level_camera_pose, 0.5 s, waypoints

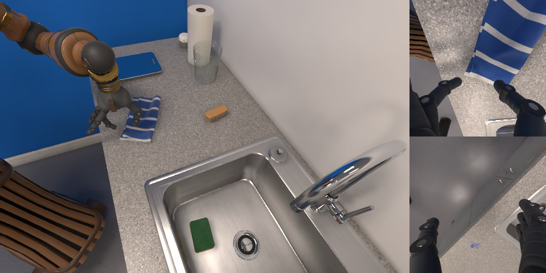R -148 372 -205, 0 100 0, 35 0 94, 126, tips 0 -75 145, 23 74 147, 0 74 147, -23 74 147. L -234 537 444, 3 100 -6, 97 -2 23, 52, tips 0 36 145, 23 -103 129, 0 -34 147, -23 -101 131. Camera 1507, 5 80 60, 100 -6 0
R463593199500600500535500594126t500500500i500500500m500500500r500500500 L442634361503600494597498523052t500500500i500500500m500500500r500500500

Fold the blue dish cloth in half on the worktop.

L453633376501600495583497445054t500501500m500499500r500498499
